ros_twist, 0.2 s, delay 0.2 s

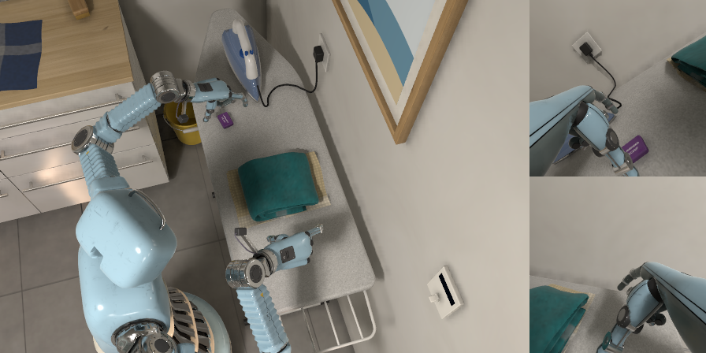R 490 49 1001, 0 57 -82, 100 -1 0, 73, tips 16 22 126, 17 156 128, 7 69 81, -9 63 71, -21 61 63. L 405 515 949, 0 -4 -100, -99 -17 1, 73, tips 16 -23 127, 17 -156 128, 7 -69 81, -9 -62 69, -21 -61 62. Camera 289 -427 2337, 11 44 -89, 97 -26 -1

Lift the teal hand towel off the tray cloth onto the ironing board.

right_twist: {linear: {x: 0.011, y: 0.066, z: -0.036}, angular: {x: 0.06, y: -0.01, z: 0.00}}
right_gripper: {position: 0.073}
right_thumb: {thumb_x: 0.000, thumb_y: 0.000, thumb_z: 0.000}
right_index: {index_x: 0.000, index_y: 0.000, index_z: 0.000}
right_middle: {middle_x: 0.000, middle_y: 0.000, middle_z: 0.000}
right_ring: {ring_x: 0.000, ring_y: 0.000, ring_z: 0.000}
right_little: {little_x: 0.000, little_y: 0.000, little_z: 0.000}
left_twist: {linear: {x: 0.093, y: -0.143, z: 0.053}, angular: {x: -0.66, y: -0.05, z: -0.19}}
left_gripper: {position: 0.073}
left_thumb: {thumb_x: -0.001, thumb_y: -0.005, thumb_z: -0.002}
left_index: {index_x: 0.000, index_y: 0.000, index_z: 0.000}
left_middle: {middle_x: 0.000, middle_y: 0.000, middle_z: 0.000}
left_ring: {ring_x: 0.000, ring_y: 0.000, ring_z: 0.000}
left_little: {little_x: 0.002, little_y: 0.001, little_z: 0.005}
